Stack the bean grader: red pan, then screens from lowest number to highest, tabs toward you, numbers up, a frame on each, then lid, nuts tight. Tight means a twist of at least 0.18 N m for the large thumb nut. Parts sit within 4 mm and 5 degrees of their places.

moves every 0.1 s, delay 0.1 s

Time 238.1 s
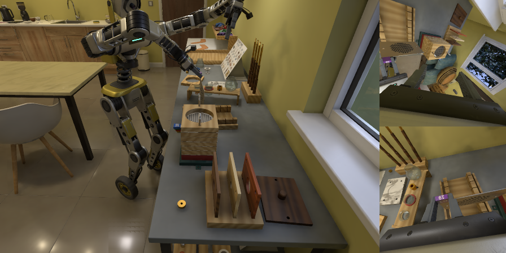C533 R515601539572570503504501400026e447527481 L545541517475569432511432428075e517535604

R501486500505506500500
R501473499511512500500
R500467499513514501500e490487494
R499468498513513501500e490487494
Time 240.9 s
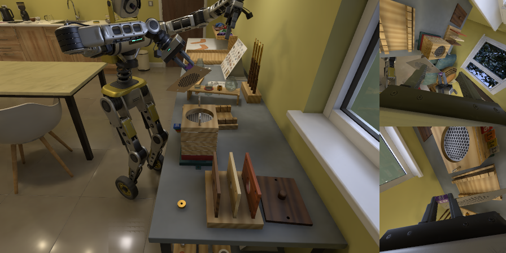C533 R498569475571570499432569526026e396534442 L545541517475569432511432428075e517535604

R492499470513514500500
R492499469513514500500
R492500469513514500500
R492500469513514500500
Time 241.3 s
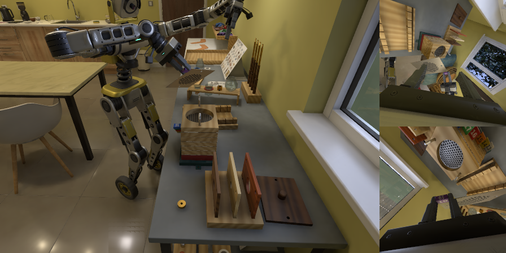C533 R494569462571571498441561553026e388538440 L545541517475569432511432428075e517535604

R492500470513513500500
R492501470514514500500
R492503469514514500500
R492506469513514499500e488504500
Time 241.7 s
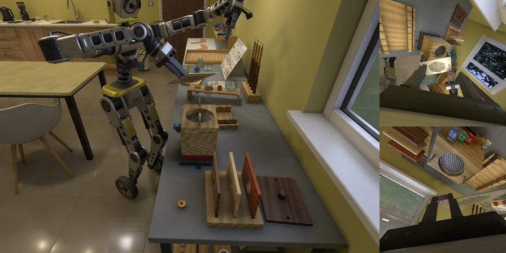C533 R491569449570571498454548575026e382542439 L545541517475569432511432428075e517535604

R492510471513514499500
R492514474513514499500
R493520478513514500500
R495524481513514500500
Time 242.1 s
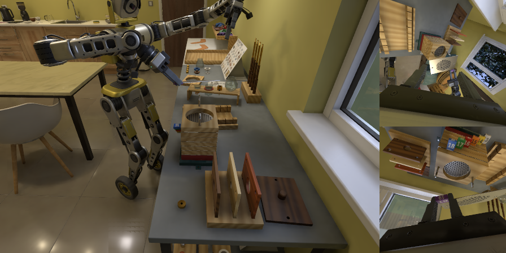C533 R487573436571571497472532591026e377544439 L545541517475569432511432428075e517535604

R496527486513513500500
R497529490513513499500
R498531494513514499500
R499531498513513499500
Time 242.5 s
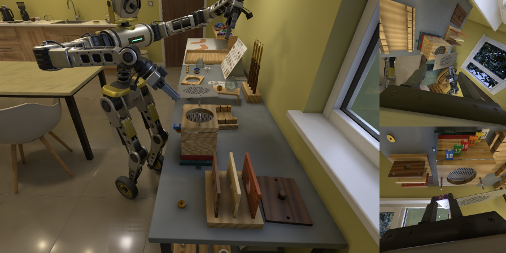C533 R485585430570571496492513599026e375548439 L545541517475569432511432428075e517535604

R500527500509508499500
R500521500504504500500
R500512500
hold
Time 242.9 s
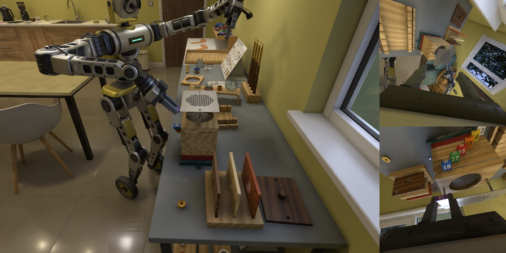C533 R485597429570571496506500600026e375551439 L545541517475569432511432428075e517535604

hold
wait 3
R500498501
hold
R500499500
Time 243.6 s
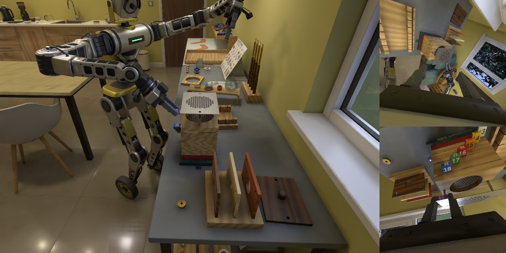C533 R485598429570572496506500600026e375552439 L545541517475569432511432428075e517535604

R500500500501500499500
R500500500
hold
R500501500
